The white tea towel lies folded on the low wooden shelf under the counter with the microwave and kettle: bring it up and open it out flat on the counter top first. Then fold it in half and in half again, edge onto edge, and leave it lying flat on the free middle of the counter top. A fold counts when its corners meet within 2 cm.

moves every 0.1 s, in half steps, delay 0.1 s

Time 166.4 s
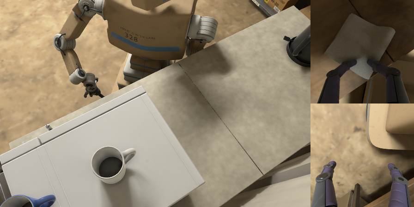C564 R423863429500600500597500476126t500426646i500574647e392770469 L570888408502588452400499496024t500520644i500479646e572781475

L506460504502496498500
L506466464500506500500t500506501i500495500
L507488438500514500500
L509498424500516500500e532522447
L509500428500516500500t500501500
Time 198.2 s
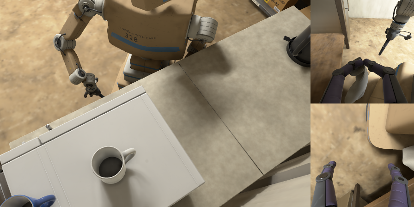C564 R423863429500600500597500476126t500426646i500574647e391770469 L488825410422554470457488589000t500510644i500495642e577781475

hold
L500498506502496502500
hold
hold
L502498500
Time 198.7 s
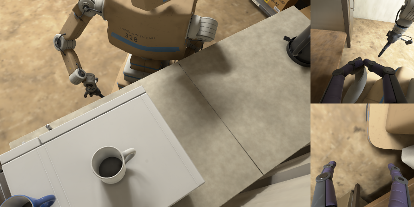C564 R423863429500600500597500476126t500426646i500574647e391770469 L488826412423553466450483585000t500510644i500495642e574778482

hold
R500494500 L502494500
R500488500e502492500 L502488500e502492498
R500480500e504482502 L500482502e502484498
R502474500e504476502 L500476502e502476498
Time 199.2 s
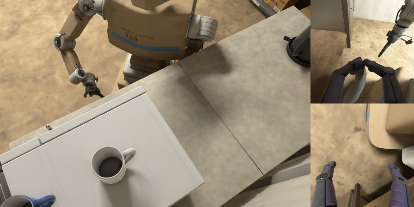C564 R423861429500600500597500476126t500426646i500574647e391770469 L488824411423553465451483585000t500510644i500495642e575778482

R502468500e504472500 L502468500e502472500
R502462500e504464500 L502462500e500466500
R502456500e502458502 L502456500e500462500
R500448500e502456502 L500450500e502458500
R500446500e500456502 L502446500e502460502
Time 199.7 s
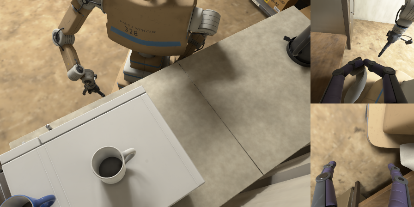C564 R423852429500600500597500476126t500426646i500574647e392761469 L488815411423553465450483585000t500510644i500495642e575770482

R502448500e500456500 L502448500e502460502
R502452500e502458502 L502452502e502460500
R502456500e502458502 L500456502498500500500e502460500
R500456502e502458502 L500456500e500460500
R500456502e502458502 L502456500e500460500
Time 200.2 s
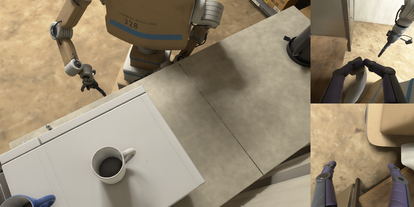C564 R423839428500600500597500476126t500426646i500574647e393750470 L487802411423553465450484585000t500510644i500495642e575759482

R500454502e502456502 L502454500e500460500
R502456502e502456500 L502458502e500460498
R502456502e502458500 L502458502e500460500
R502456500e502458500 L502456502e500460500
R502456500e502458502 L502458500e500460498
